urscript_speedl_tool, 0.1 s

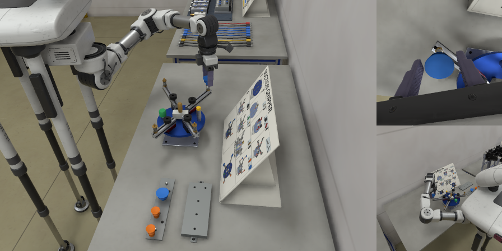R 45 654 1086, 0 100 0, 25 0 -97, 54. Base. Camera 820, -3 63 77, 100 5 0

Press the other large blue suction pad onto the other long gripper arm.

speedl(in_tool([-0.041, 0.064, -0.096, 0.00, 0.00, 0.00]), a=5)
rq_move(130)
set_base([0.000, 0.000, 0.00])
